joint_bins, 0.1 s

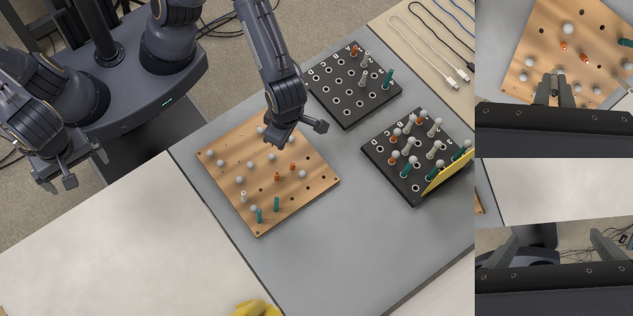R joints -11 4 4 94 -20 87 16, 384 -225 1060, 0 0 -100, 0 -100 0, 110. L joints -9 32 -6 85 -18 66 38, 517 211 909, 0 0 -100, 43 -90 0, 11. Torso joints 430. Base. Camera 939 -141 2063, -36 19 -92, 56 83 -5

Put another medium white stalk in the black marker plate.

128 128 128 128 128 128 128 255 136 121 126 135 128 125 119 0 128 128 128 128
